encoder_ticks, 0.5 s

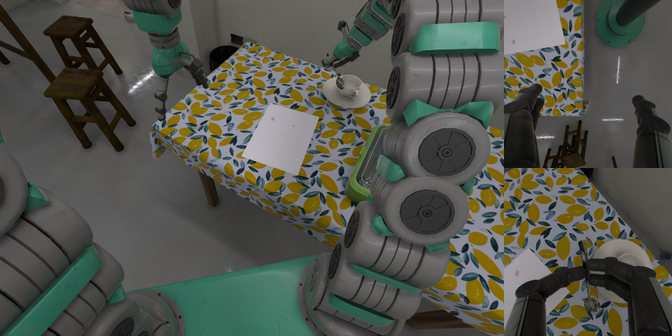R joints 31 14 -6 18 36 14 32, 769 -446 172, 48 8 -88, 24 -97 5, 0, tips 0 -11 130, 12 6 130, -12 6 130. L joints -31 6 12 20 -23 27 -18, 545 70 292, 0 0 -100, -71 70 0, 126, tips 0 75 145, 12 -74 147, -12 -74 147. Camera 19 -13 731, 54 -10 -84, -18 -98 0
2406,2208,1976,2258,2454,2209,2416,0,0,-11,130,12,6,130,-12,6,130,1700,2112,2187,2281,1782,2354,1848,126,0,75,145,12,-74,147,-12,-74,147

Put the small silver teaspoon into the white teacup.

2440,2254,2005,2208,2441,2202,2489,0,0,-8,129,12,4,129,-12,4,129,1700,2112,2186,2281,1782,2354,1847,126,0,75,145,12,-74,147,-12,-74,147
